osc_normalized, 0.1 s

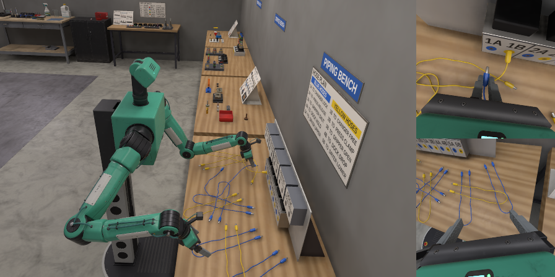R 383 -556 216, 55 27 -79, 44 -90 0, 110. L 691 207 82, 42 0 -91, 0 -100 0, 13. Base. Camera 387 -1402 1184, 1 87 -50, 100 1 3

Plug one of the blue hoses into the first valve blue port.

[0.000, 0.000, 0.000, 0.000, 0.000, 0.000, -1.00, 0.056, -0.001, -0.024, 0.000, 0.000, 0.000, 1.00, 0.000, 0.000, 0.000]
